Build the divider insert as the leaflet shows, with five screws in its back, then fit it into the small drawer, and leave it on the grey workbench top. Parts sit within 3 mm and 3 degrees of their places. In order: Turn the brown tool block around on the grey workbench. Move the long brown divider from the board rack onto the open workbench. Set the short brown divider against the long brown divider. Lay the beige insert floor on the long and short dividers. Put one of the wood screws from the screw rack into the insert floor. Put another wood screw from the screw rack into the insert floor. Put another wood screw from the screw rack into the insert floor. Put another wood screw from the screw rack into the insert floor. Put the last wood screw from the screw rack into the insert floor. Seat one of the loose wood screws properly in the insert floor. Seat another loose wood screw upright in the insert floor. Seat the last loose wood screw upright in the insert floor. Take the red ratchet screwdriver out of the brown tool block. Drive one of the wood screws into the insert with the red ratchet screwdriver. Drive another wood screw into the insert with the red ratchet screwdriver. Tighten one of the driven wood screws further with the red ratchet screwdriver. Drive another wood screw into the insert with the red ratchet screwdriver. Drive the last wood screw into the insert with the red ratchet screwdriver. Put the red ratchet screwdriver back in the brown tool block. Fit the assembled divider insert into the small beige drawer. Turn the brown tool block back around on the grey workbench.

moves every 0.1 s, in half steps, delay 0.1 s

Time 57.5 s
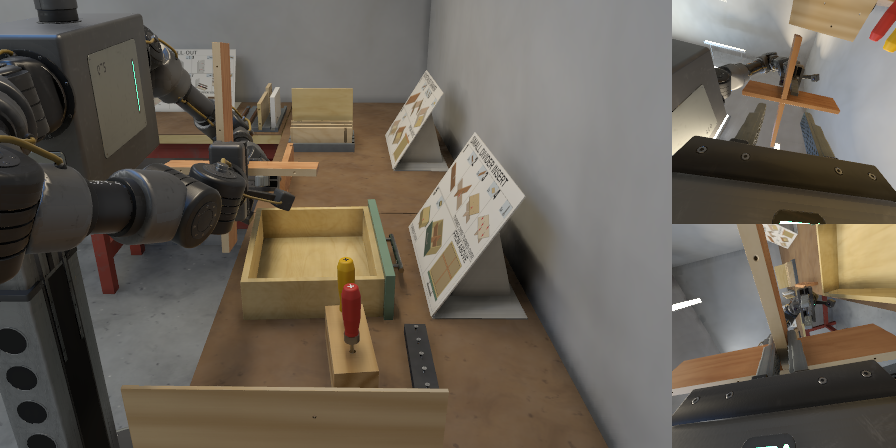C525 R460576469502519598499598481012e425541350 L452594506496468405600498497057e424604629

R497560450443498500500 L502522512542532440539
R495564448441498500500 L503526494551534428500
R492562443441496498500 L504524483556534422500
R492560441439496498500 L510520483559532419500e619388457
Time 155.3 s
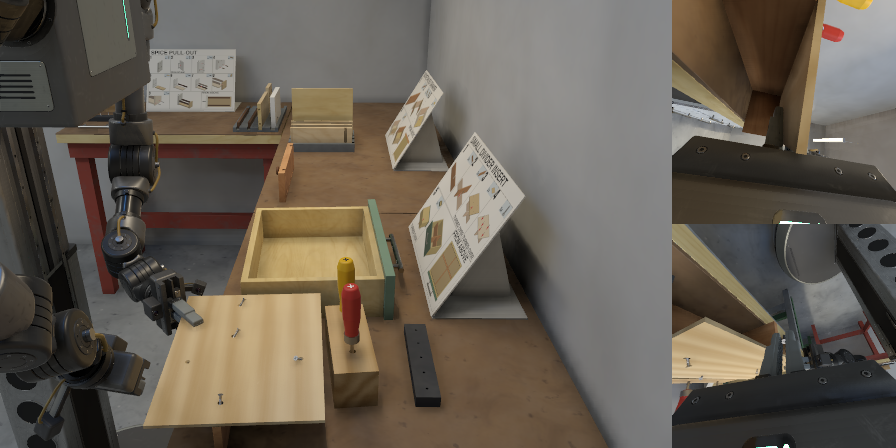C525 R422644418512580559402500521007e404534346 L438644456568500426500400500005e382604557

hold
L500500500
hold
hold
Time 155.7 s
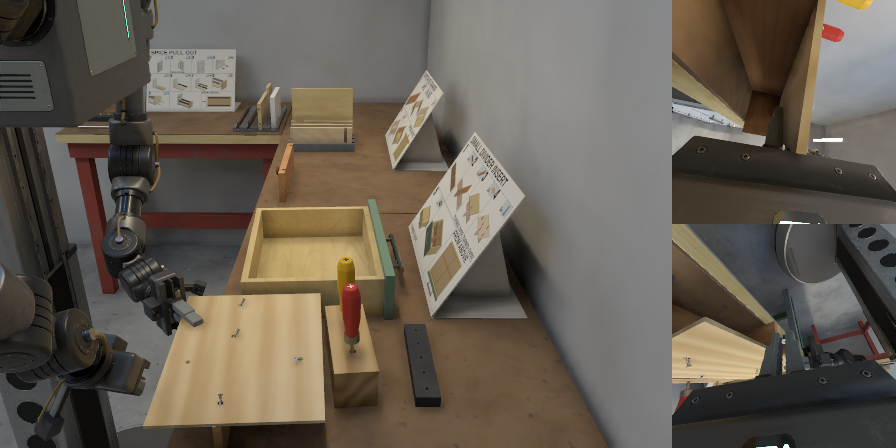C525 R422644418512580559402500521007e404534346 L438644456568500426500400500005e382604557

hold
hold
R501474504498496498500
R503452510494490499500
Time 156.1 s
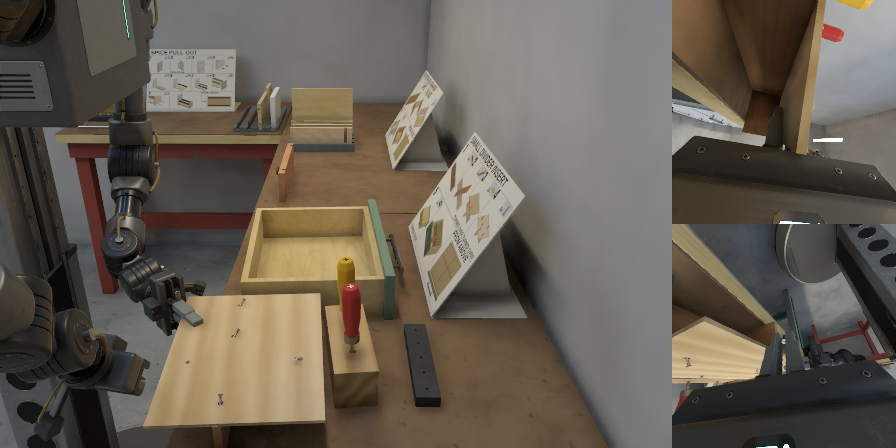C525 R422644418512580559402500521007e404534346 L438644456568500426500400500005e381604557

R515448522483474496500
R529462536471456496500
R547472548460440491500
R557480549452430490500 L502500500
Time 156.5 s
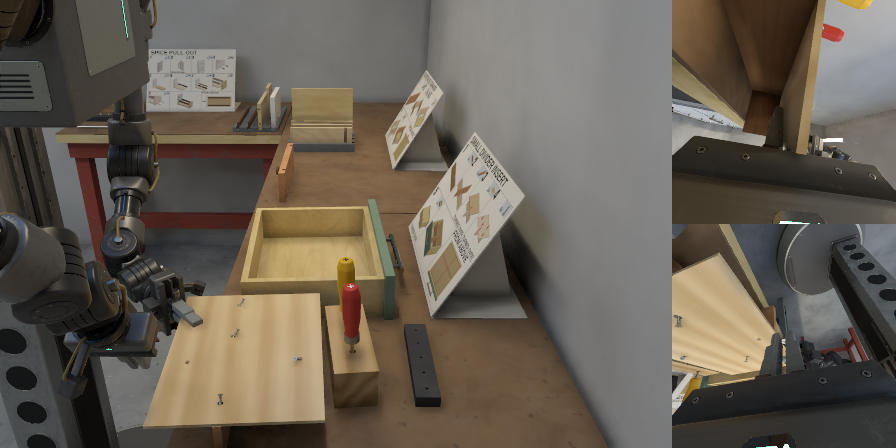C525 R426635422504587549400505499007e406530346 L438644456568500427500400500005e381604557

R552486539450426487500
R540490527449428485500e674516601
R531496518453432484500
R526502511460442485500
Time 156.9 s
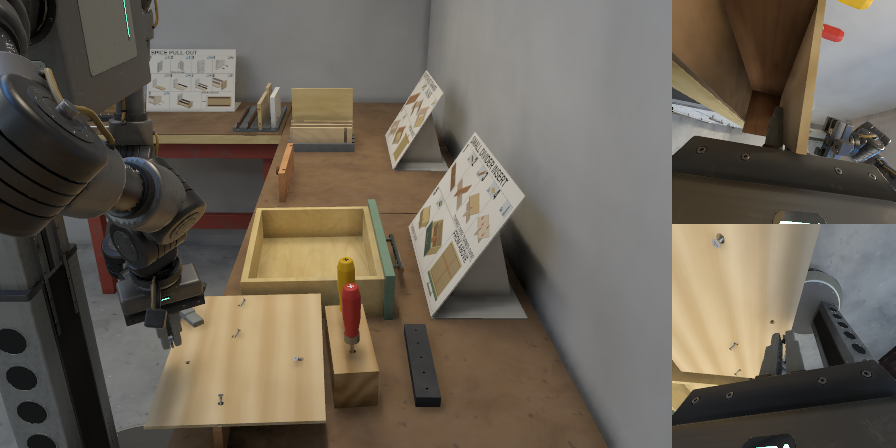C525 R435632429496598518413505451007e435534359 L438644455568500426500400500005e381604556

R519510507472460490500
R511514505485478494500
R502512502494490497500
hold
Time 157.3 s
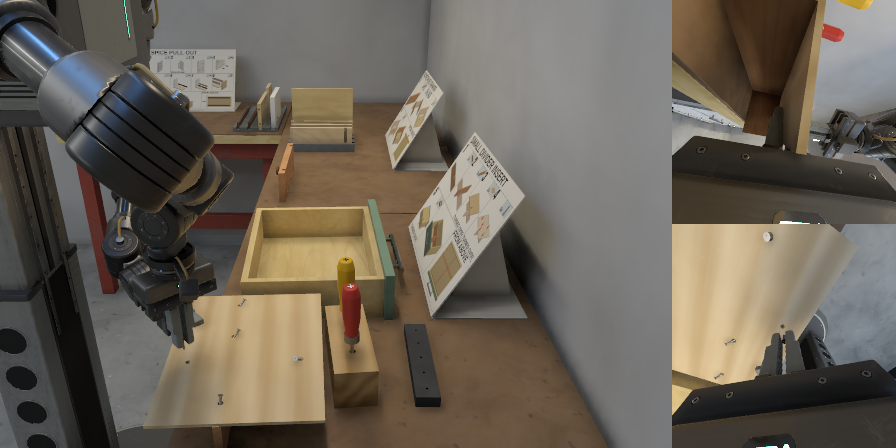C525 R438634431500600501428501431007e454536376 L438644456568500426500400500005e382604556

hold
R500500500
hold
R502506500
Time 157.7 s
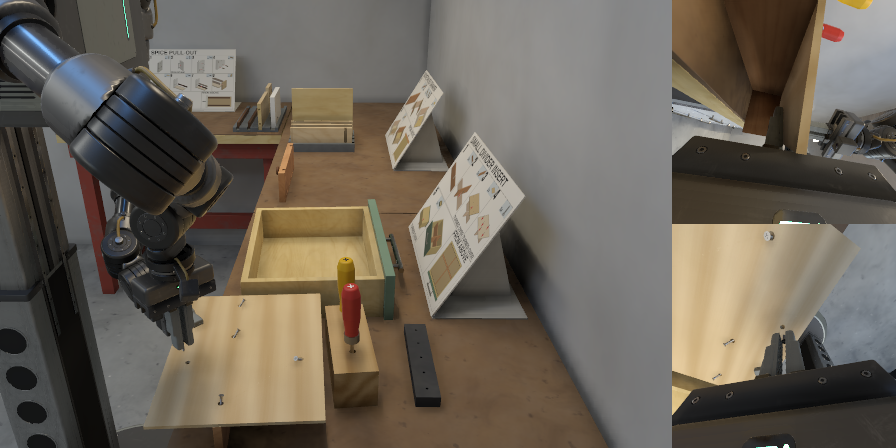C525 R438634431500600501428501430007e455537377 L438644455568500427500400500005e381604556

R504516497498502500500
R505520495
R506516497
R502514500
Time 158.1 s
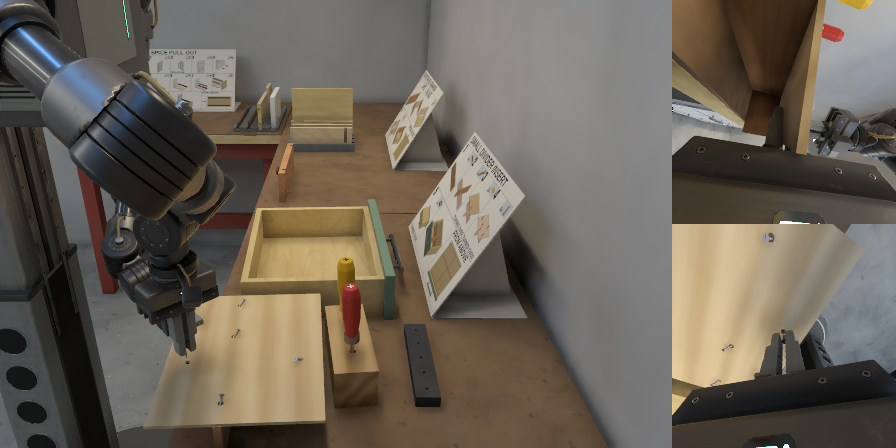C525 R439637430500600500428500431007e454539377 L438644455568500426500400500005e382604556

R500516500
R500520500
R500520500
R500514500
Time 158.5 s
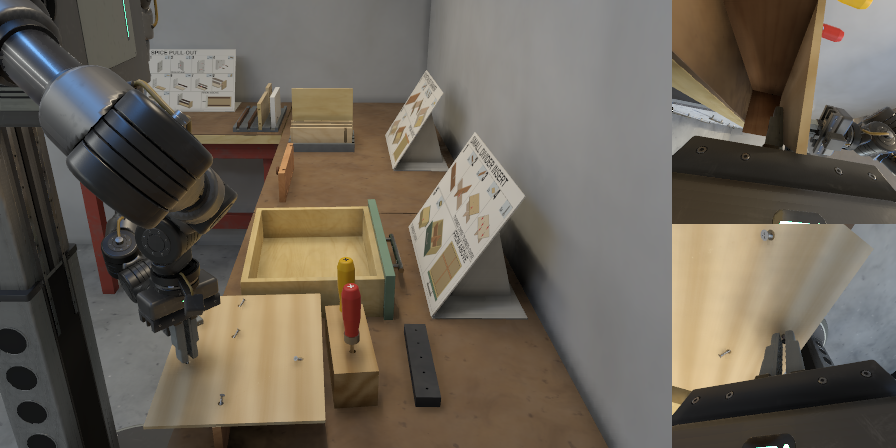C525 R439641430500600500428500431007e453541377 L438644455568500426500400500005e382604556

R500508500
hold
hold
R500508500
R500508502500506500500
